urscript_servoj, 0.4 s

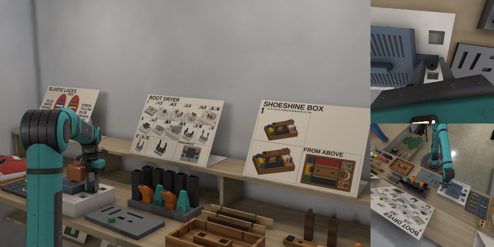R joints -16 7 101 0 71 -162, 692 178 865, 0 0 -100, -4 -100 0, 35. Camera -790 -626 1461, 95 25 -19, 26 -97 0
servoj([-0.2744, 0.1248, 1.7715, 0.0011, 1.2427, -2.8286])
rq_move(173)

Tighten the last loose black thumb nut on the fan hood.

servoj([-0.2738, 0.1257, 1.7698, 0.0001, 1.2453, -2.8521])
rq_move(180)
